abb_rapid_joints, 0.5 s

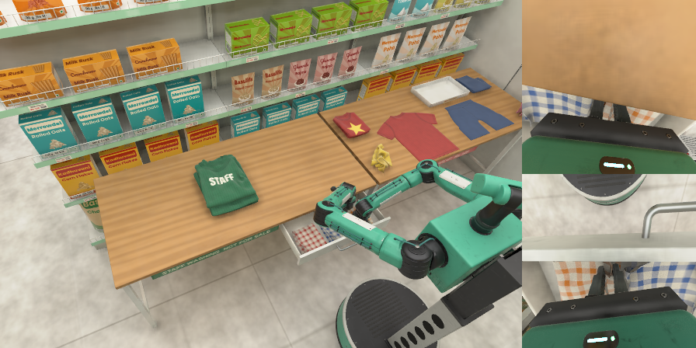R joints 70 4 -112 85 68 -73 83, 472 58 723, 2 -11 -99, -13 99 -11, 15. L joints 72 21 -109 79 86 -59 -113, 577 71 725, -10 -11 -99, 14 -98 10, 17. Torso joints 671. Base. Camera -139 1034 2359, 55 -30 -77, -43 -90 4
T_ROB_R: MoveAbsJ [69.5,3.7,-111.7,85.3,68.0,-72.9,83.1], vmax, fine, tool0;
T_ROB_R: g_MoveTo 15.4;
T_ROB_L: MoveAbsJ [72.3,21.1,-109.3,78.5,86.3,-59.1,-113.3], vmax, fine, tool0;
T_ROB_L: g_MoveTo 17.1;
Set_torso [671.5];
Set_base [0.0,0.0,0.0];

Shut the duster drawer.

T_ROB_R: MoveAbsJ [72.4,6.1,-109.1,90.6,69.1,-73.2,87.0], vmax, fine, tool0;
T_ROB_R: g_MoveTo 27.7;
T_ROB_L: MoveAbsJ [76.4,21.2,-109.2,82.5,86.0,-64.3,-112.2], vmax, fine, tool0;
T_ROB_L: g_MoveTo 20.1;
